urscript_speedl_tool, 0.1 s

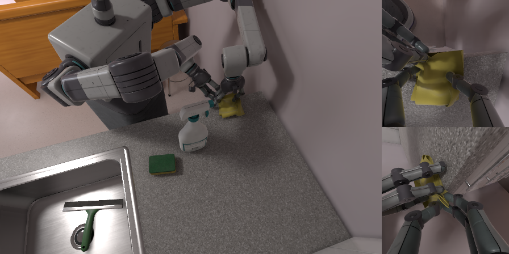R 119 684 519, 70 58 -42, -50 82 29, 0, tips 0 -8 146, 12 6 148, -12 3 146. L 173 665 487, 17 99 3, 97 -17 16, 64, tips 0 9 145, 12 -56 147, -12 -88 140. Camera 1602, -1 88 47, 100 1 0

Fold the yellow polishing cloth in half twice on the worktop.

speedl(in_tool([0.000, 0.000, 0.000, 0.00, 0.00, 0.00]), a=5) # right
rq_move(255) # right
set_thumb([0.000, -0.010, 0.007]) # right
set_index([0.000, 0.012, 0.007]) # right
set_middle([0.000, 0.014, 0.001]) # right
speedl(in_tool([0.000, 0.000, 0.000, 0.00, 0.00, 0.00]), a=5) # left
rq_move(128) # left
set_thumb([0.000, 0.000, 0.000]) # left
set_index([0.000, 0.000, 0.000]) # left
set_middle([0.000, 0.000, 0.000]) # left
